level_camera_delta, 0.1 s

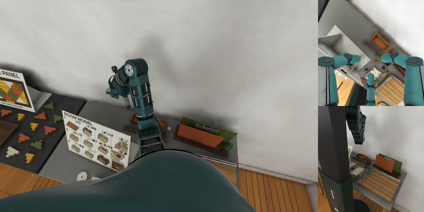R -170 542 406, -9 99 13, 99 10 -7, 56, tips 0 -36 142, 32 18 142, -32 18 142. Base. Camera 895, 0 83 55, 100 0 0

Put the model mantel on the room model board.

R500501502500500500501t500500500i500500500m500500500
